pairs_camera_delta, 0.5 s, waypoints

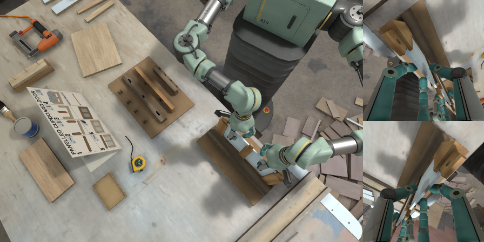R 234 53 935, 12 52 85, 77 -59 25, 30, tips 0 -23 147, 19 12 146, -20 12 146. L 324 152 893, -14 25 96, -77 58 -27, 29, tips 0 23 146, 20 -11 146, -20 -11 147. Base. Camera 1157, -4 -34 -94

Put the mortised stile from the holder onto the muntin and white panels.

R: position x=-33 y=-55 z=-64 rotation rx=+0.0 ry=-0.8 rz=+0.4 grip=+2 thumb thumb_x=+0 thumb_y=-1 thumb_z=+0 index index_x=+1 index_y=+0 index_z=+0 middle middle_x=+0 middle_y=+0 middle_z=+0 | L: position x=-4 y=-30 z=-78 rotation rx=-4.3 ry=+8.4 rz=-2.9 grip=+1 thumb thumb_x=+0 thumb_y=+0 thumb_z=+0 index index_x=+0 index_y=+0 index_z=+0 middle middle_x=+1 middle_y=+1 middle_z=+0 | base forward=+0 left=+0 turn_left=+0.0
